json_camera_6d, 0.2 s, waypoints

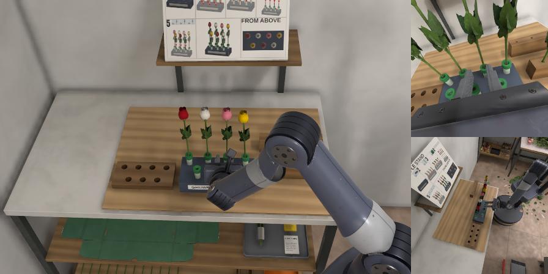R 59 69 1398, 6 -39 92, 100 -3 -7, 28. Base. Camera 2014, -5 -69 -72
{"arm": {"position": [0.059, 0.069, 1.398], "rotation": [-0.052, -0.921, -0.386, 0.997, -0.025, -0.073], "gripper": 0.028}, "base": [0.000, 0.000, 0.000]}

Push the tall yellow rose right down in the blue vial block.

{"arm": {"position": [0.090, 0.072, 1.393], "rotation": [-0.064, -0.912, -0.405, 0.994, -0.023, -0.107], "gripper": 0.028}, "base": [0.000, 0.000, 0.000]}
